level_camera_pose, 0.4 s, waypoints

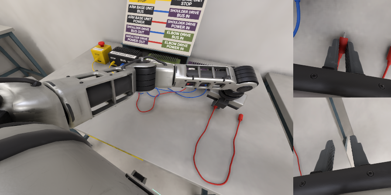R 510 254 48, 17 94 29, 87 0 -50, 30. L 316 405 310, 21 94 27, 80 0 -60, 13. Base. Head 30 49. Camera 426, 0 75 66, 100 0 0
R628563262517594529587500450030 L579601327521594527580500440013 B500500500 E500500

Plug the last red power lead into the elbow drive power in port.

L567586334519594529583500444000
